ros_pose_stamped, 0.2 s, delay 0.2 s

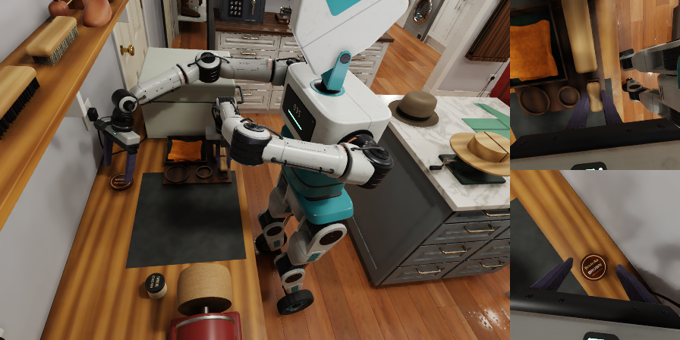R 704 -160 75, 28 20 -94, 58 -81 0, 106. L 330 -132 66, 0 0 -100, -99 17 0, 29. Base. Camera 529 623 830, -29 -65 -71, -95 30 11
right_pose: {position: {x: 0.7038, y: -0.1604, z: 0.0751}, orientation: {x: -0.938, y: -0.300, z: -0.167, w: 0.053}}
right_gripper: {position: 0.1062}
left_pose: {position: {x: 0.3296, y: -0.1315, z: 0.0657}, orientation: {x: -0.645, y: 0.764, z: 0.000, w: 0.000}}
left_gripper: {position: 0.0290}
base: {forward: 0.0000, left: 0.0000, turn_left: 0.000}

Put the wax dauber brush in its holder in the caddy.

right_pose: {position: {x: 0.7038, y: -0.1604, z: 0.0750}, orientation: {x: -0.938, y: -0.300, z: -0.167, w: 0.053}}
left_pose: {position: {x: 0.3294, y: -0.1312, z: 0.0460}, orientation: {x: -0.645, y: 0.764, z: -0.001, w: 0.000}}
left_gripper: {position: 0.0202}
